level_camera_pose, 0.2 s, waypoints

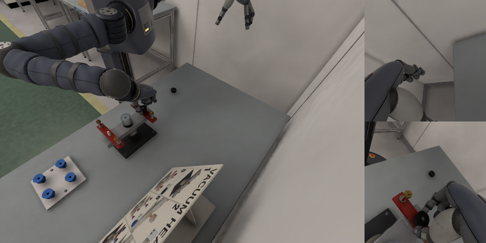R -135 468 433, 1 100 0, 34 0 94, 13, tips 14 27 125, 15 65 126, 6 45 69, -10 42 62, -21 41 56. L 209 274 717, 0 100 0, -97 0 23, 96, tips 15 12 123, 21 -106 124, 4 -106 125, -13 -107 122, -28 -104 102. Base. Camera 587, 2 78 62, 100 -3 0
R466617358501600500534500594013t500500500i500500500m500500500r500500500l500500500 L552569429500600500403500523096t500500500i500500500m500500500r500500500l500500500 B500500500

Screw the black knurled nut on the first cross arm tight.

R466617358501600500534500594019t500496500i501505500m500499499
